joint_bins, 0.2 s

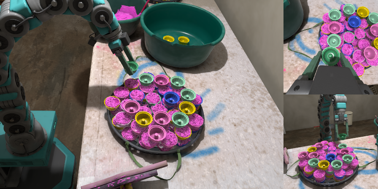R joints -13 0 1 16 -11 29 19, 518 42 884, 47 -6 -88, -14 -99 -1, 57. Torso joints 181. Camera 454 -665 1475, 12 68 -72, 99 -7 10

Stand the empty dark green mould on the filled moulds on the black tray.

139 133 130 123 121 130 130 162 128
